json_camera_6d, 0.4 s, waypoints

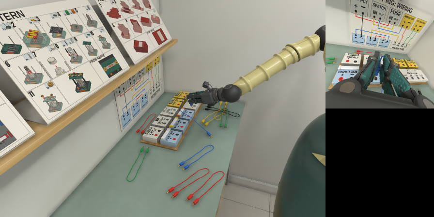R 155 -55 1239, -71 7 70, 61 -43 66, 11. Base. Camera 1647, -6 -86 -51
{"arm": {"position": [0.155, -0.055, 1.239], "rotation": [-0.348, -0.899, -0.267, 0.614, -0.433, 0.660], "gripper": 0.011}, "base": [0.000, 0.000, 0.000]}

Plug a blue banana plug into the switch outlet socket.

{"arm": {"position": [0.049, -0.029, 1.352], "rotation": [-0.159, -0.908, -0.387, 0.777, -0.357, 0.518], "gripper": 0.000}, "base": [0.000, 0.000, 0.000]}
